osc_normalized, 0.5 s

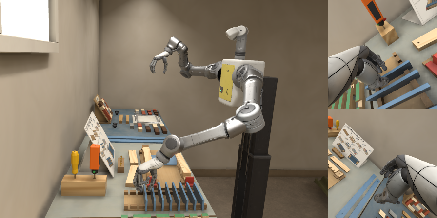R 503 -322 1366, 0 0 -100, 98 21 0, 62, tips 12 12 134, 25 90 136, 6 89 136, -11 90 131. L 638 535 909, 0 0 -100, -100 0 0, 20, tips 15 -32 135, 26 -69 136, 7 -69 135, -11 -43 71. Base. Camera 748 1664 1475, -14 -97 -18, -99 14 6

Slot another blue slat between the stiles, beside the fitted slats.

[0.000, 0.000, 0.000, 0.000, 0.000, 0.000, -0.19, 0.000, 0.000, 0.000, 0.000, 0.000, 0.000, 0.000, 0.000, 0.000, 0.000, 0.000, 0.000, 0.007, 0.003, -0.078, -0.010, -0.008, -0.014, 0.60, 0.000, 0.000, 0.000, 0.000, 0.000, 0.000, 0.000, 0.000, 0.000, 0.000, 0.000, 0.000, 0.000, 0.000, 0.000]
